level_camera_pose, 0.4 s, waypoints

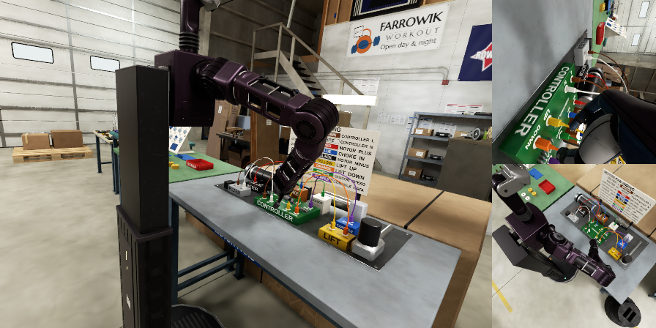R 199 351 876, 64 66 39, -52 1 85, 15, tips 12 20 104, 13 59 105, 5 37 58, -8 35 50, -18 33 46. Base. Camera 463, 2 24 97, 100 -8 0
R550588469564566539448501585015t500500500i500500500m500500500r500500500l500500500 B500500500

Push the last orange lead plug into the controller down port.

R541569456562569538448500585016i500499500m500500504r500499505l501499502
